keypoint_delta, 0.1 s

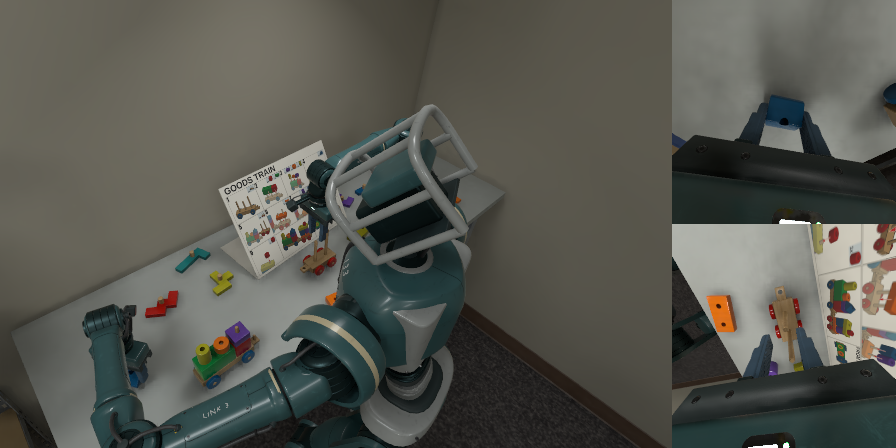R 7 781 843, 0 100 0, -69 0 72, 34. L -407 906 454, 0 100 0, 98 0 -19, 44. Base. Camera 938, 5 66 75, 100 -8 0

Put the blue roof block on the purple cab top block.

R500500500 L499478500492500501508500498 B500500500
